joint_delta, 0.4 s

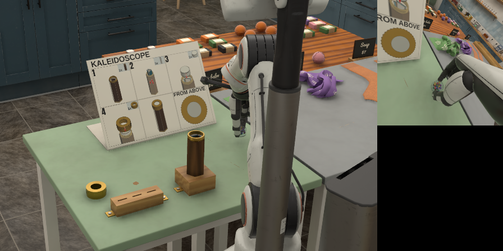R joints 41 37 87 -43 31 45, 596 -510 55, 0 0 -100, 40 -91 0, 21, tips 21 37 176, 22 94 178, 9 64 89, -14 60 80, -31 59 72. Torso joints 519. Camera -621 920 1043, 63 -62 -47, -69 -72 2

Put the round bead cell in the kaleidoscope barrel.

R492443512527550446485t501509498i501492498m500500500r500500500l501500500
